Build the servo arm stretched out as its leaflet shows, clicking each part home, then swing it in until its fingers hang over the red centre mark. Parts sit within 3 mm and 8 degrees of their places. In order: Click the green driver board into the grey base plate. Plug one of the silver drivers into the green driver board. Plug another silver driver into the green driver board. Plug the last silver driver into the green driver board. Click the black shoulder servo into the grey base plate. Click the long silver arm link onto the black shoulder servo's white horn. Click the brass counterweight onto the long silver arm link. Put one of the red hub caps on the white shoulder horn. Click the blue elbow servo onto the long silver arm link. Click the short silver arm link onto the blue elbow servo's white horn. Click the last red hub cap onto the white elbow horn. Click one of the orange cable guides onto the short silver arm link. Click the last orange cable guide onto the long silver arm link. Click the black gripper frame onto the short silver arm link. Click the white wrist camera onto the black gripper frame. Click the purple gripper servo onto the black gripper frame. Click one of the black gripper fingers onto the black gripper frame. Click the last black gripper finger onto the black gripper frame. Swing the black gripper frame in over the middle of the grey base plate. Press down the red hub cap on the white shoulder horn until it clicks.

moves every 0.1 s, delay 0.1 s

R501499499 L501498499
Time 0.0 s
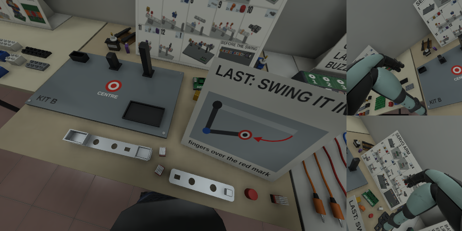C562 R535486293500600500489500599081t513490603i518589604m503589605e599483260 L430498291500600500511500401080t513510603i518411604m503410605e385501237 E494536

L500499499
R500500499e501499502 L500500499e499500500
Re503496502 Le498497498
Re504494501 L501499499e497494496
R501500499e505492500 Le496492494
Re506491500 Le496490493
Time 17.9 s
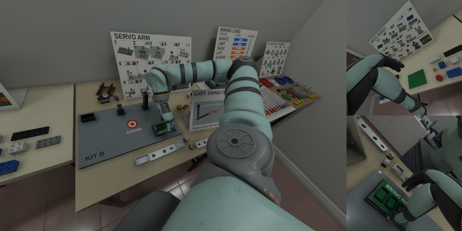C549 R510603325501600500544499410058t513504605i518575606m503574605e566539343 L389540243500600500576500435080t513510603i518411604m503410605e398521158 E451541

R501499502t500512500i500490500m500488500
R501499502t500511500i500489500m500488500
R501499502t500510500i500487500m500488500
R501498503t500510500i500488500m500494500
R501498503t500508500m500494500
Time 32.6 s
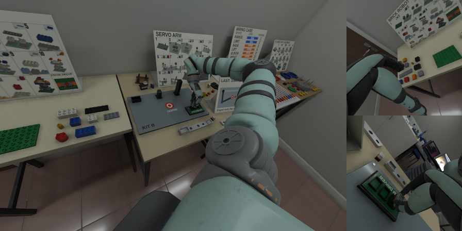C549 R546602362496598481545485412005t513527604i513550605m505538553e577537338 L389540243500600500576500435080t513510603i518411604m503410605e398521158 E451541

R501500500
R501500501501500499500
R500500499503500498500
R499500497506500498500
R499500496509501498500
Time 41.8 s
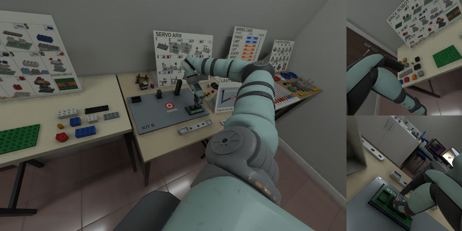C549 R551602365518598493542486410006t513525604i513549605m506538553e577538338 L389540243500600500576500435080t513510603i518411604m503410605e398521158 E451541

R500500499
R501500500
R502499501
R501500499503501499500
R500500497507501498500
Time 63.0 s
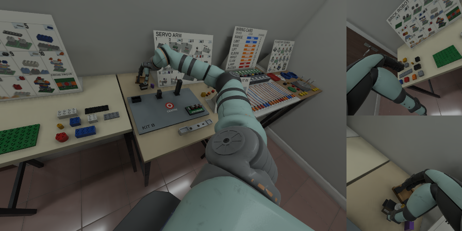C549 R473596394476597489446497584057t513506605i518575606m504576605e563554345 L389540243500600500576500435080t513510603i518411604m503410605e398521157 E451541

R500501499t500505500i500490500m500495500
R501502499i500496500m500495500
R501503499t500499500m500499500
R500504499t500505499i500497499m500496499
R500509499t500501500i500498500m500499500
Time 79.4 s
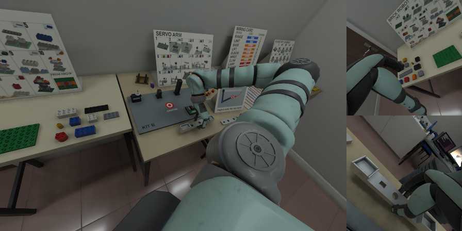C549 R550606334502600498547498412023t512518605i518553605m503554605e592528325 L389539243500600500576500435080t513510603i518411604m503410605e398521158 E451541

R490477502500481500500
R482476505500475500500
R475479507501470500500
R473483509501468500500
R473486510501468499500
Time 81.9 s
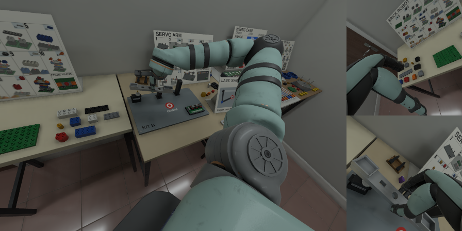C549 R488587366495600500477499597023t513518604i519553605m504554605e568522338 L389540243500600500576500435080t513510603i518411604m503410605e398521158 E451541

R488509509500487502500
R497511504499495502500
R500507501
R501501499500500501500
hold
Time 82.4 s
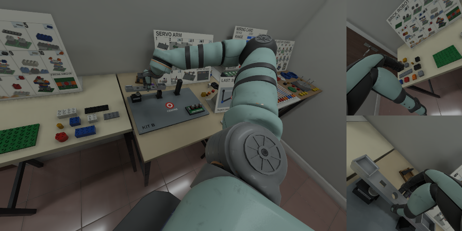C549 R482592371494600498456499590023t513518604i519553605m504554605e566523340 L389539243500600500576500435080t513510603i518411604m503410605e399521157 E451541

hold
R500500500501499500500
R500501501502498499500
R501502500
R501503499
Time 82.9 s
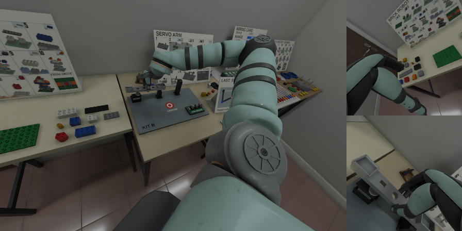C549 R482593371494600499454498589023t513518604i519553605m504554605e566524340 L389539243500600500576500435080t513510603i518411604m503410605e398521158 E451541

R501503499
R500502500
R500501500
R501501500
R501500499
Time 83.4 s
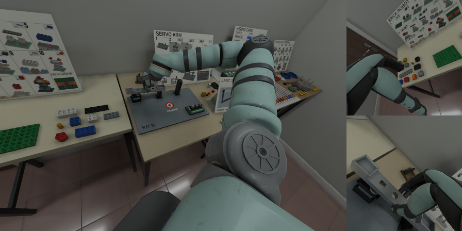C549 R482595371495600499454498589023t513518604i519553605m504554605e565524340 L389539243500600500576500435080t513510603i518411604m503410605e399521158 E451541

R501498498
R501498497
hold
R501498498
R502498498
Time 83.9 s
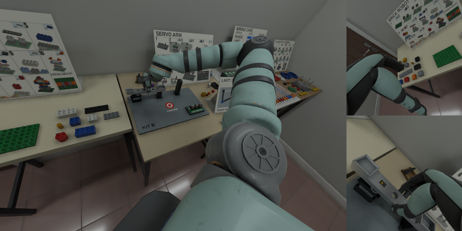C549 R482595371495600499454498589023t513518604i519553605m504554605e565524340 L389539243500600500576500435080t513510603i518411604m503410605e398521158 E451541

R501498499
R499499500
R498499499
R498498499
R498498498501500500500
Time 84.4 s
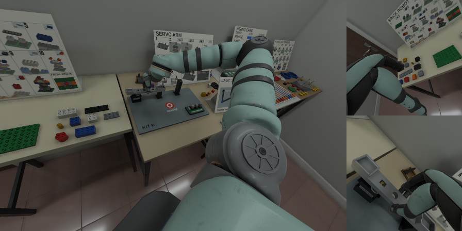C549 R482596371495600499454498589023t514518604i519553605m504554605e565525340 L389539243500600500576500435080t513510603i518411604m503410605e398521158 E451541

R498498498501500499500
R499499498501500498500
R501500499501500498500
R501500499502500497500
R500499499502500497500
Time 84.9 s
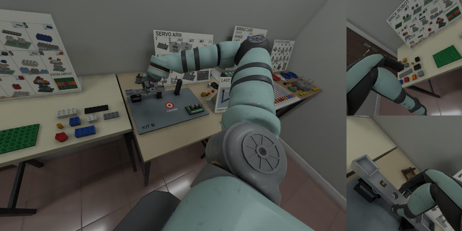C549 R482596371497600501454498589023t513518604i518553605m504554605e563524341 L389539243500600500576500435080t513510603i518411604m503410605e398521157 E451541

hold
hold
R500501499501500498500
R500503498502501497500
R500503498502501498500
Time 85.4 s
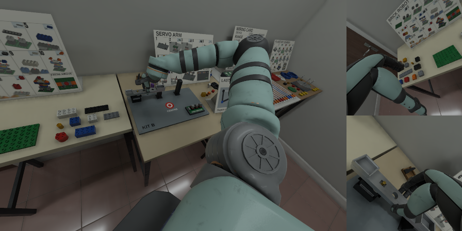C549 R482597371501600503454498589023t513518604i519553605m504554605e561524341 L389539243500600500576500435080t513510603i518411604m503410605e398521158 E451541

R501503499
hold
hold
R501500499
R501498499
R501496499
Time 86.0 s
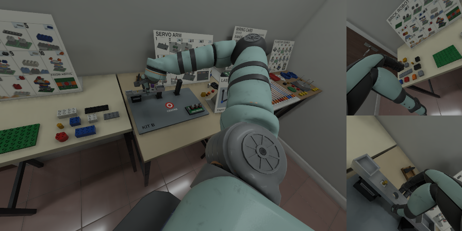C549 R482597371502600505454497589023t513518604i518553605m504554605e560524342 L389540243500600500576500435080t513510603i518411604m503410605e398521158 E451541

R501495499
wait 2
Rt501514497i499491497m500496498
Rt500505499i499497499m500498499
Rt500499500i500501500m500501500
Rt500499500i500501500m500501500
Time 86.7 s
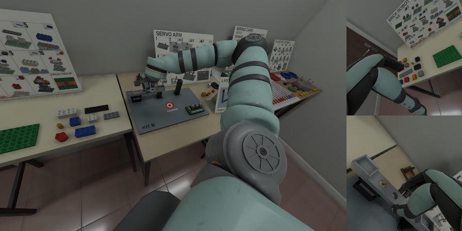C549 R482597371502600505454497589025t513517604i518554606m504555606e561524341 L389539243500600500576500435080t513510603i518411604m503410605e399521157 E451541

Rt500498500i500502500m500502500
Rt500498500i500502500m500502500
Rt500495500i500507500m500507500
Ri500509500m500509500
Rt500498500
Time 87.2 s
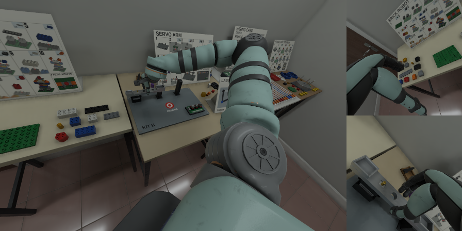C549 R482596371502600505455497589034t513513605i518560606m504560606e561524342 L389539243500600500576500435080t513510603i518411604m503410605e399521158 E451541

Rt500501500
R501496499
R504485500i499500500
R510473502500500499500
R525467506501501497500
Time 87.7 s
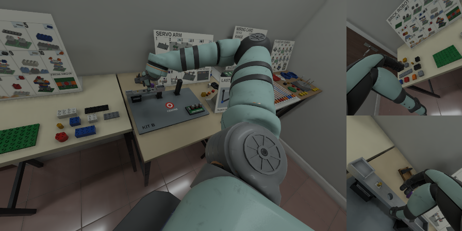C549 R483592371503600505455497589040t513513605i518565606m504566606e563523341 L389539243500600500576500435080t513510603i518411604m503410605e399521157 E451541

R541465511503502495500
R551470515503503493500
R555478517503504492500
R557486518504504491500
R559494518504503490500
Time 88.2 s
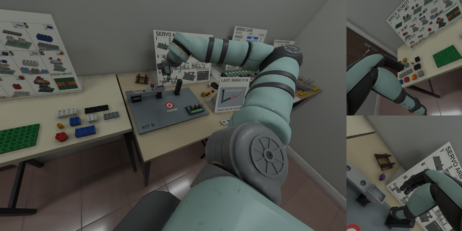C549 R508577380513599510459497591040t513513605i517565606m504566606e581524332 L389539243500600500576500435080t513510603i518411604m503410605e398521158 E451541

R560503518504503490500
R559510517504504490500e521510483
R557517517504504490500
R555522517504504490500
R554527516503504490500e506495491
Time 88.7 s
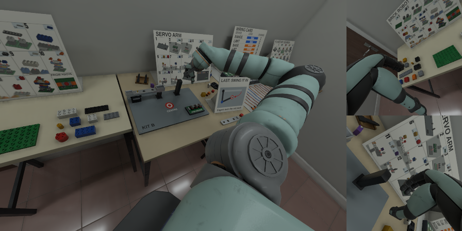C549 R540583391532594515464497593040t513513605i517565606m504566606e595530322 L389540243500600500576500435080t513510603i518411604m503410605e398521158 E451541

R550530514503504491500e502493495
R545531513503503492500
R539530511502502494500
R529524508501501496500
R519516505501501498500
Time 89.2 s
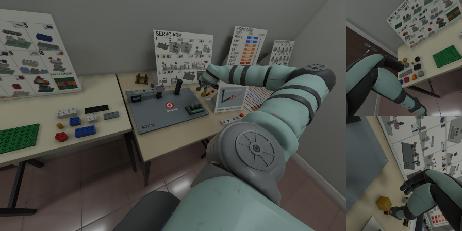C549 R565600399546587517469498595040t513513605i517565606m504566606e597528319 L389539243500600500576500435080t513510603i518411604m503410605e398521158 E451541

R509507501
hold
hold
R500498499
hold
R500503499
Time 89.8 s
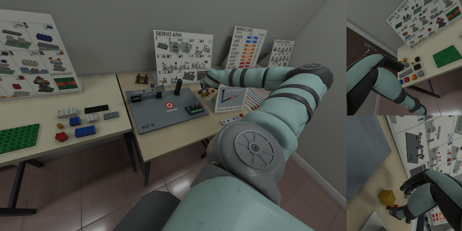C549 R569603400547587517469497595040t513513605i517565606m504566606e597528320 L389539243500600500576500435080t513510603i518411604m503410605e398521158 E451541

R499512499501500499500e490497511
R499515499e488497513
R499512499e491499510
R500506499
R500501499
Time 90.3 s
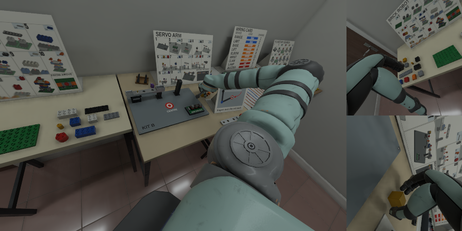C549 R568610400547586518469497595040t513513605i517565606m504566606e593527323 L388540243500600500576500435080t513510603i518411604m503410605e398521158 E451541

hold
hold
Rt500505500i500494500m500494500
hold
Rt500505500i500494500m500494500
Rt500504500i500493500m500494500
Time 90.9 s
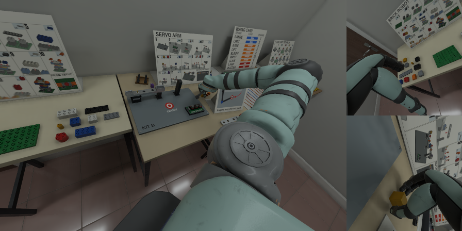C549 R568610400547586518469497595032t513516605i517561606m504561606e592527324 L388540243500600500576500435080t513510603i518411604m503410605e398521158 E451541

Rt500504500i500493500m500494500
Rt500504500i500493500m500494500
Rt500505500i500493500m500494500
Rt500505500i500496500m500494500
Rt499500500i500499499m500494499
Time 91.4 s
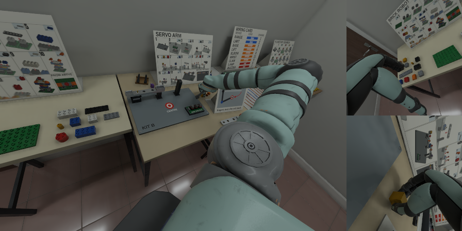C549 R568610400547586518469497595018t513522605i517552606m504553606e592527324 L388540243500600500576500435080t513510603i518411604m503410605e398521158 E451541

Rt500506498i500493497m500498498
Rt501513496i500489496m500497497
Rt502519494i499488496m500496497
Rm500495498
hold
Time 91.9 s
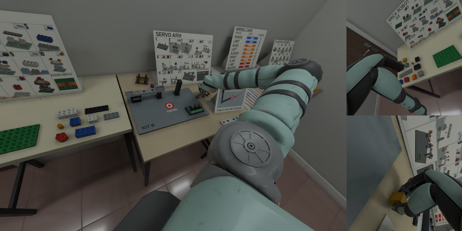C549 R568610400547586518469497595016t513522604i518550605m504551605e592527324 L388540243500600500576500435080t513510603i518411604m503410605e398521158 E451541

R500497499i500488496
R500494499
R500491499
R500488498
R500488498
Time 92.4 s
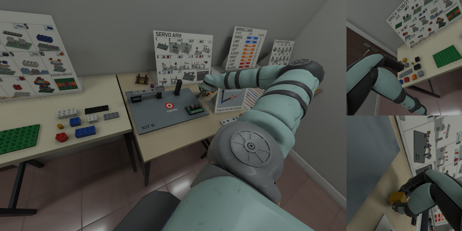C549 R568609400547586518469497595015t513523604i518550606m503551605e593527323 L388540243500600500576500435080t513510603i518411604m503410605e398521158 E451541

R500489499
R500491499
hold
hold
hold
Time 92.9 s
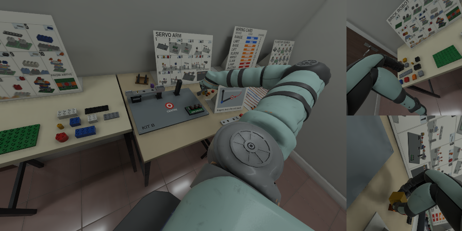C549 R568605400547586518469497595015t513523604i518550606m503551605e595527321 L388540243500600500576500435080t513510603i518411604m503410605e398521158 E451541

R493486492
R484475484499499501500
R473472475498499501500
R462474468498498501500
R455477467498498501500
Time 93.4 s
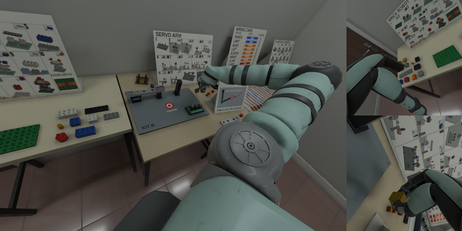C549 R559596392546587517468498595015t513523604i518550606m503551605e597525318 L388540243500600500576500435080t513510603i518411604m503410605e398521158 E451541

R452481468497498501500e491501511
R450484470496497501500e486503517
R448484473497497501500
R447486474497497502500
R446487476496497502500
